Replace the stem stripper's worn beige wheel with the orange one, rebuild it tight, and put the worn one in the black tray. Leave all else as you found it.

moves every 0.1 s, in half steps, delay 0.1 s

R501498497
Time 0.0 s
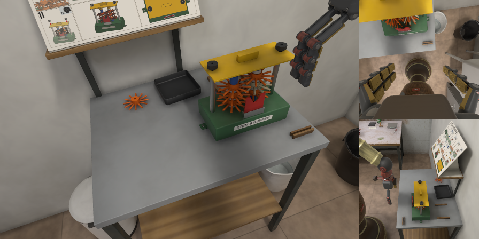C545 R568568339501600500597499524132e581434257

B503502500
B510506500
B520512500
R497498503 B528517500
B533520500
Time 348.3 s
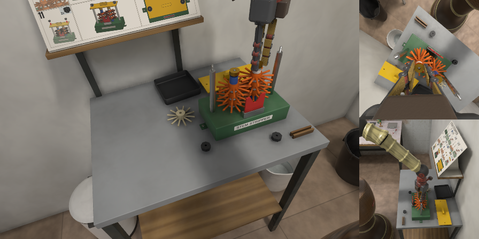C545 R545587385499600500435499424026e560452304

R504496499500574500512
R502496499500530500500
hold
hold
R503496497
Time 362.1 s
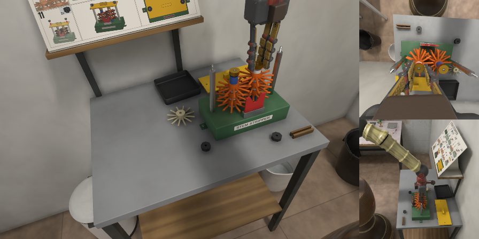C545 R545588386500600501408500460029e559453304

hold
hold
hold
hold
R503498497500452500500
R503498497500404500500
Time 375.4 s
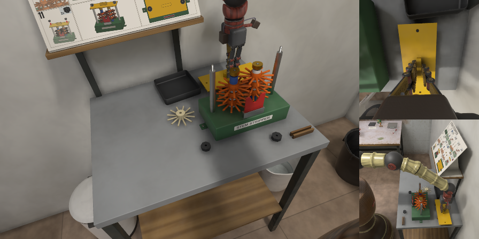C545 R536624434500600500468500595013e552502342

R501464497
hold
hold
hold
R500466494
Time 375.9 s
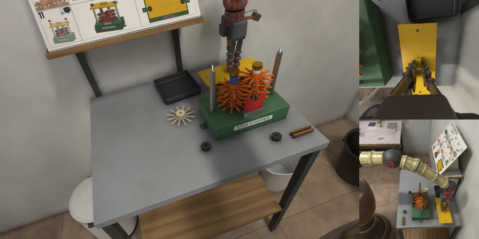C545 R536619434500600500468500595013e552499341

R501434487
R503404473
R503396458500500500500
R502394448
R503398439
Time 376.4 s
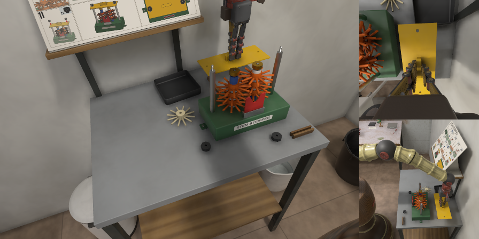C545 R537600428500600502468498595013e553485335

R503408428
R503412422
R502416416
R502420409
R502422408
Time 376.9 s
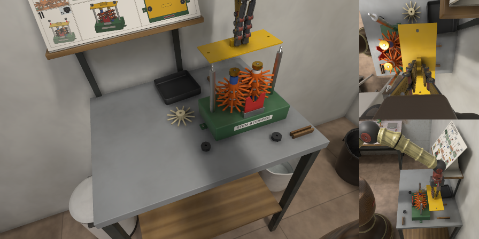C545 R537578409500600502468498595013e555462317

R503428405
R503446407
R502468416
R503500439
R504526464
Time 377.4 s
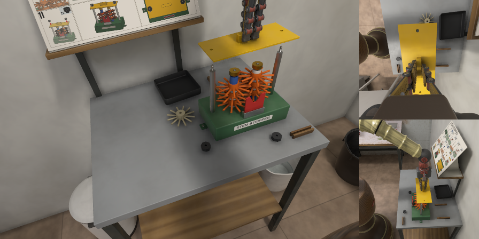C545 R537565386500600502468498595013e557445296

R504536483
R503526497
R503510497
hold
hold
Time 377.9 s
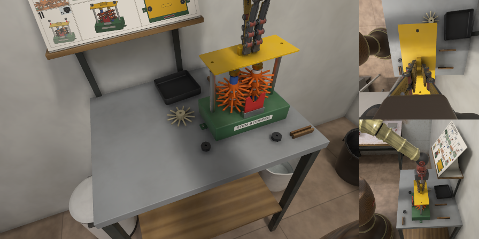C545 R537572384500600501468500595013e557446296

hold
R503502501
R503506503
R503506501
R504502499
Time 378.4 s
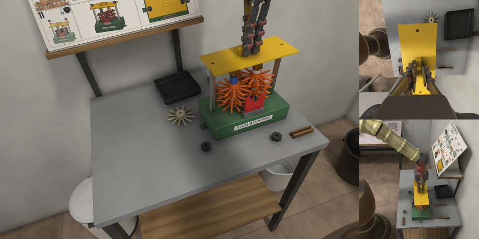C545 R537573384500600501468500595013e557446297

R503504497
R503504497
hold
hold
hold
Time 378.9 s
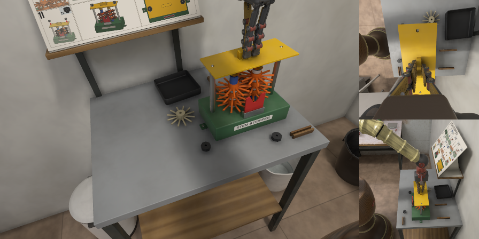C545 R537575384500600501468499595013e557447297

hold
hold
hold
R503494497
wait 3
R501508497
R501518497
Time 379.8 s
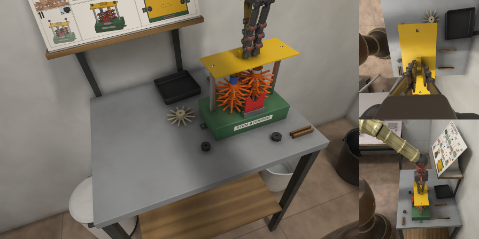C545 R538575384500600501468499595013e557447297

R501516497
hold
hold
hold
hold
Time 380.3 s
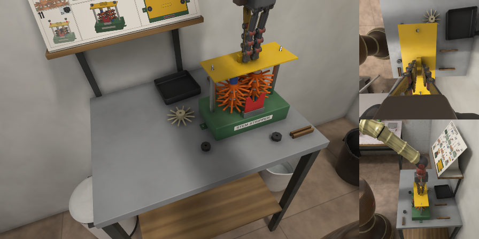C545 R537578384500600501468499595013e557448298

R504498499500500500523
hold
hold
hold
hold
hold
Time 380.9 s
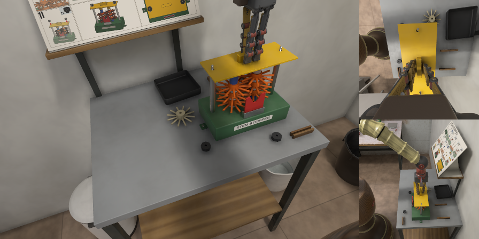C545 R538578384500600501468499595029e557448298

hold
hold
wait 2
R501472497
R499446496
R492424490
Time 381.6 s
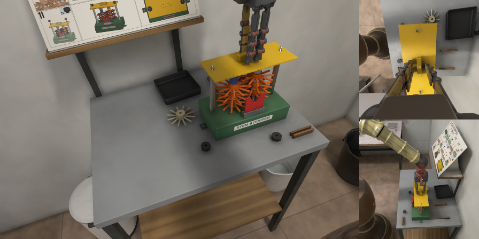C545 R537575384500600501468499595036e557447298

R483426477500500500504
R460440457
R440466437
R427496425
R425520421
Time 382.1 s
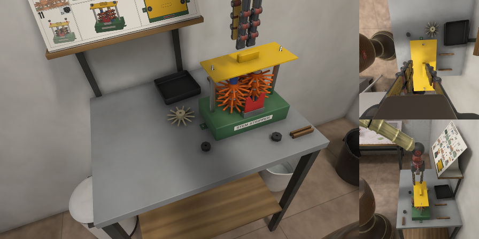C545 R528561374500600502468499595036e556440286

R433544423
R442562430
R450578442
R458590452
R468600461
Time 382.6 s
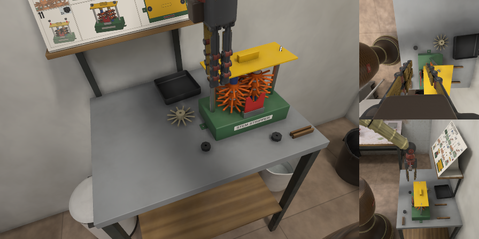C545 R511576357501600501469499595040e549441282

R477606468499500503503
R486610475
R492610484501500502504
R494612489
R496610491
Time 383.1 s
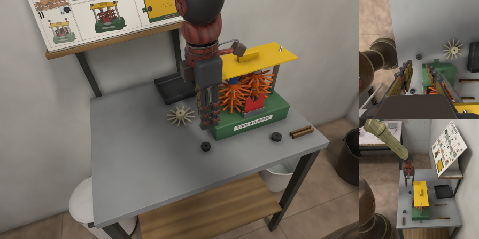C545 R505604350501600500468500595041e540452292

R498592494
R501568497
R504536499
hold
hold
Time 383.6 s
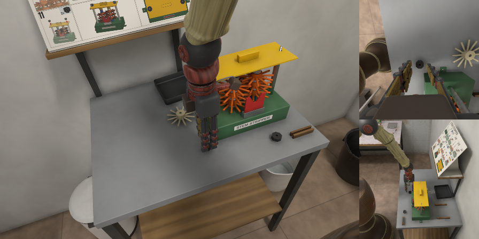C545 R505623350500600501468499595044e533464301

hold
R501518502500502500500
R501538504500504500500
R504542500
R504530500501502502500
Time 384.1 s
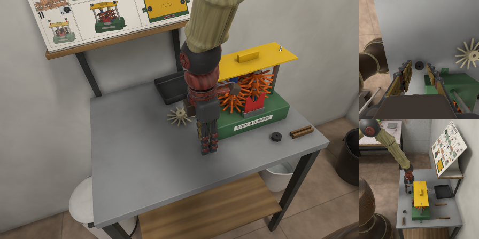C545 R505628350500600500470500595044e532467304

R504514499
hold
hold
hold
R502496499500500500473
hold
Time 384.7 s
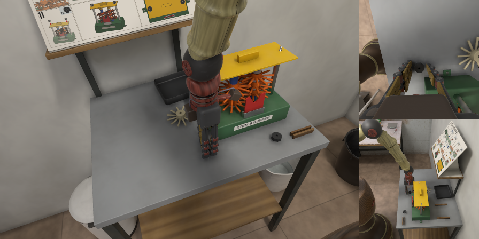C545 R505631350500600501471499596044e531470306

hold
hold
hold
hold
hold
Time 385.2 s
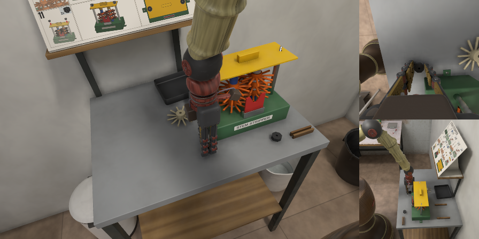C545 R505631350500600501471499596028e531470306

hold
hold
hold
R502494499
R504480499
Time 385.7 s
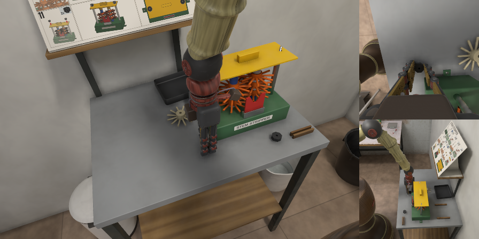C545 R505631350500600501471499596027e531470306

R504466499
R504458499
R501462497
R501478497
hold
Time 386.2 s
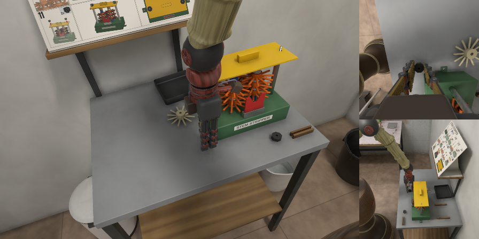C545 R505624350500600501471499596027e533465302

hold
R502496499
R504490499
R504464499
R504434499
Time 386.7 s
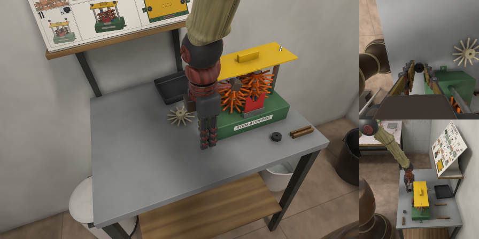C545 R505623350500600501471499596027e533464302

R503402503
R504386505
R505380513
R506380521499498498500
R509382531499486498500
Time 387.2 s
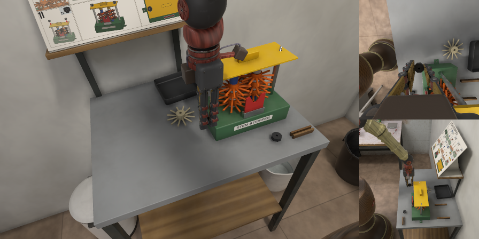C545 R506600351499600502471498596027e541451291

R510386539499468498500
R516392554498436501500
R522402569500412500500
R525426578499406498500
R526454576499412498500
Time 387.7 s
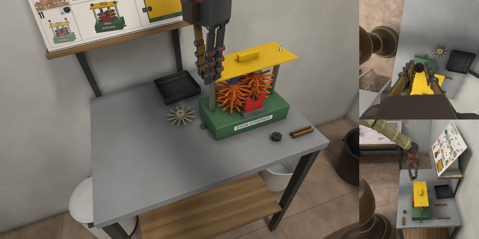C545 R508572363499600501435499576027e548442285

R520494559500428500500
R514520537503444501500
R508532514502466499500
R503524503502484499500
R503514497
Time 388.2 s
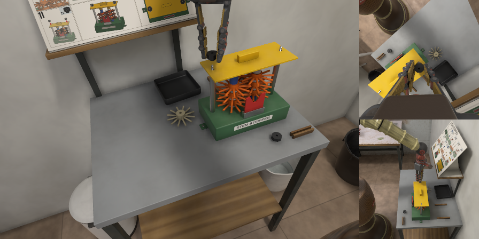C545 R512571376499600500404499528027e548446293

hold
hold
R502496499
hold
hold
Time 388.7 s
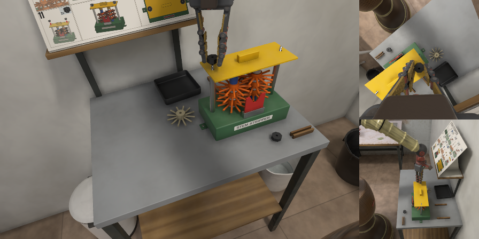C545 R512573376500600500403499526027e547446294

hold
hold
R502498499
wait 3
R502496495
R502498493500498500500
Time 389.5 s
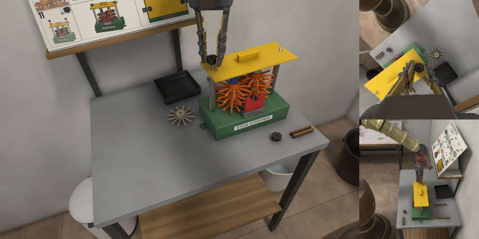C545 R512574376500600500403499526027e547447294

R502500495500484500500
R503502497500470500500
R504502499501464502500
R501504497501462502500
R501504497500462500500
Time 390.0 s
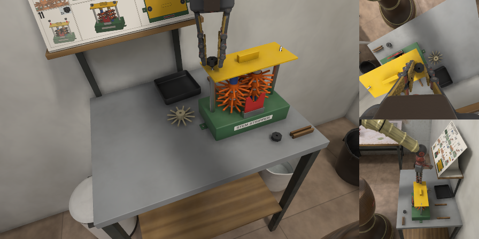C545 R512575375499600500400499506027e547447294

R503506497500464500500
R502506499500476500500
hold
hold
R501494497
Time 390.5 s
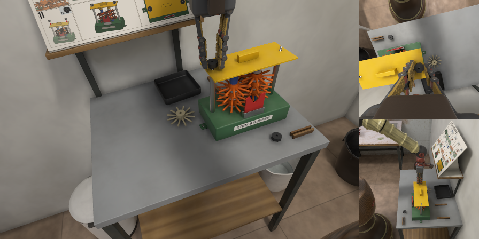C545 R512576375500600500401500485027e547448295

hold
R501500497
R501504497500508500500
R501504497501548502500
R501500497501594502500
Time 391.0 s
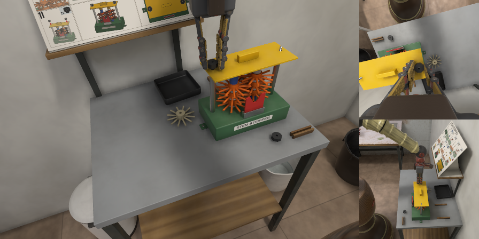C545 R512577375500600500401500490027e547448295

R501500497501620502500
R501500497501626502500
R501500497501626502500
R501500497501626502500
R503500497501626502500
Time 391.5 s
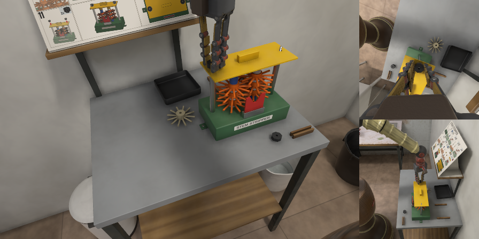C545 R512577376500600501442500581027e547448295

R503500497501626502500
R503500497501626502500
R503500497501626502500
R502500495501626502500
R502500495501626502500
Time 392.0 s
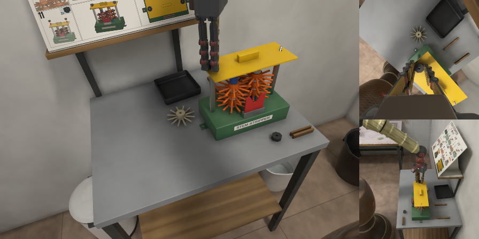C545 R513577376501600500547499588027e547448295

R502500495501626502500
R503500497500626500500
R501500497500626500500
R501500497501626502500
R501500497501626502500
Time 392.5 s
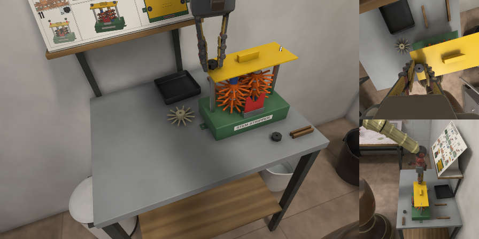C545 R514577375501600500600499497027e547448295

R501500497501628502500
R501500497501626502500
R501500497501626502500
R501500497501626502500
R501500497501626502500
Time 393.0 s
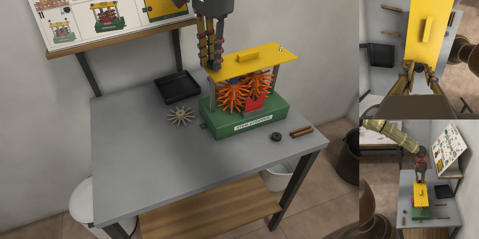C545 R513577374500600500542500409027e547448295

R501500497501626502500
R499500498501626502500
R501500497501626502500
R501500497501618502500
R501500497501578502500
